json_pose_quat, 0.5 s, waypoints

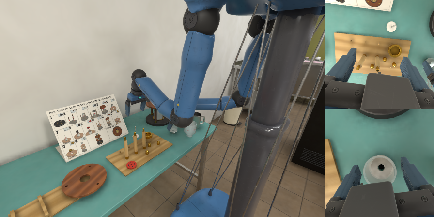R 454 -35 53, 42 3 -91, 7 -100 0, 84. L 484 251 245, 26 2 -97, 6 -100 0, 93. Base. Camera -312 683 662, 71 -57 -41, -62 -78 1
{"right": {"position": [0.454, -0.035, 0.053], "rotation": [0.009, -0.976, -0.033, -0.215], "gripper": 0.084}, "left": {"position": [0.484, 0.251, 0.245], "rotation": [0.004, -0.991, -0.030, -0.129], "gripper": 0.093}, "base": [0.000, 0.000, 0.000]}

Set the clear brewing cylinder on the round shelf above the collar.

{"right": {"position": [0.454, -0.036, 0.054], "gripper": 0.048}}
